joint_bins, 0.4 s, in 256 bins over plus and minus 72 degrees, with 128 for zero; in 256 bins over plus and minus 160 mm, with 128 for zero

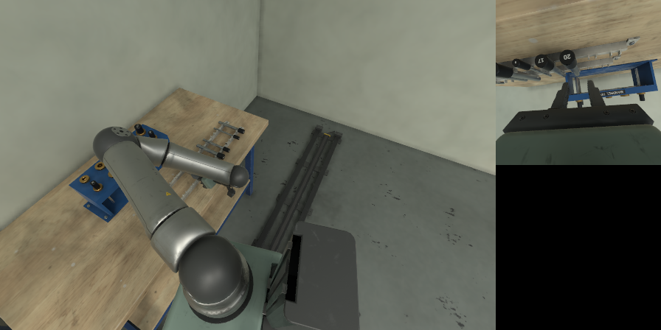R joints 29 82 -53 132 -40 -110 -148, 266 -377 84, 82 -25 -51, 32 95 5, 35. Torso joints 583. Base. Camera -50 78 826, 14 -58 -80, -97 -24 0

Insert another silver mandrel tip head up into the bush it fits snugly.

137 132 134 122 127 124 116 81 128 128 128 128
